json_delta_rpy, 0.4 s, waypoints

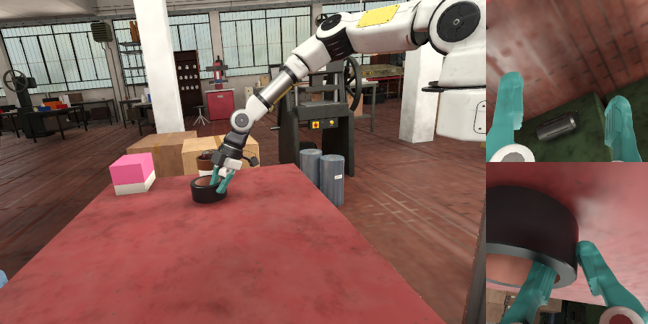R 227 -684 47, 40 -24 -89, 15 97 -19, 16. L 509 -14 317, 0 0 -100, 0 100 0, 72. Camera 708 -163 325, -72 -63 -29, -64 77 -9

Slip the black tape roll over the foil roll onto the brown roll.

{"right": {"position": {"x": -21.3, "y": -23.6, "z": 90.6}, "rotation": {"roll": -0.1, "pitch": 0.0, "yaw": -9.9}, "grip": 0.00}, "left": {"position": {"x": 0.0, "y": 0.5, "z": 0.0}, "rotation": {"roll": -0.1, "pitch": -0.1, "yaw": 0.0}}}
